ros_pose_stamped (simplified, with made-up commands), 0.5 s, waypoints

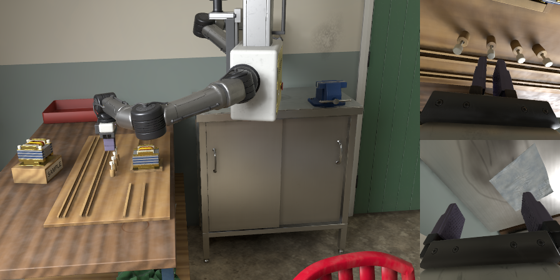R 48 -623 283, 0 0 -100, 0 100 0, 94. L 532 300 92, 0 2 -100, -29 96 2, 14. Base. Camera -195 1794 703, 20 -92 -35, -98 -21 -2
right_pose: {position: {x: 0.0480, y: -0.6228, z: 0.2827}, orientation: {x: 0.000, y: -1.000, z: 0.000, w: 0.000}}
right_gripper: {position: 0.0940}
left_pose: {position: {x: 0.5321, y: 0.3003, z: 0.0922}, orientation: {x: 0.145, y: -0.989, z: -0.012, w: 0.000}}
left_gripper: {position: 0.0144}
base: {forward: 0.0000, left: 0.0000, turn_left: 0.000}

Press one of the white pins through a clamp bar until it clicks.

right_pose: {position: {x: 0.0480, y: -0.6227, z: 0.2827}, orientation: {x: 0.000, y: -1.000, z: 0.000, w: 0.000}}
left_pose: {position: {x: 0.5323, y: 0.2988, z: 0.0743}, orientation: {x: 0.146, y: -0.989, z: -0.019, w: 0.002}}
left_gripper: {position: 0.0256}
base: {forward: 0.0001, left: 0.0000, turn_left: 0.000}
